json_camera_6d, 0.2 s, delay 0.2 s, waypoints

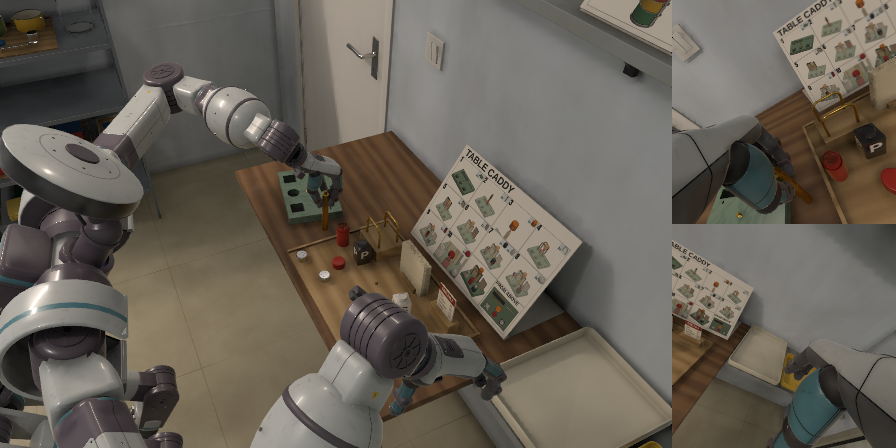R 163 264 879, 0 74 67, 96 -19 21, 119, tips 21 -13 152, 30 130 154, 6 130 155. L -31 -67 1579, 0 74 67, -85 35 -39, 7, tips 22 -44 153, 34 -72 155, 9 -71 154. Camera 1122, 0 -74 -67
{"right": {"position": [0.163, 0.264, 0.879], "rotation": [-0.280, -0.643, 0.713, 0.960, -0.187, 0.208], "gripper": 0.119, "thumb": [0.021, -0.013, 0.152], "index": [0.030, 0.130, 0.154], "middle": [0.006, 0.130, 0.155]}, "left": {"position": [-0.031, -0.067, 1.579], "rotation": [0.528, 0.568, -0.631, -0.849, 0.354, -0.392], "gripper": 0.007, "thumb": [0.022, -0.044, 0.153], "index": [0.034, -0.072, 0.155], "middle": [0.009, -0.071, 0.154]}}

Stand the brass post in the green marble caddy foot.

{"right": {"position": [0.162, 0.264, 0.879], "rotation": [-0.280, -0.643, 0.713, 0.960, -0.187, 0.208], "gripper": 0.119, "thumb": [0.021, -0.013, 0.152], "index": [0.030, 0.130, 0.154], "middle": [0.006, 0.130, 0.155]}, "left": {"position": [-0.033, -0.114, 1.547], "rotation": [0.621, 0.524, -0.583, -0.784, 0.415, -0.461], "gripper": 0.000, "thumb": [0.023, -0.059, 0.148], "index": [0.032, -0.063, 0.152], "middle": [0.008, -0.064, 0.151]}}
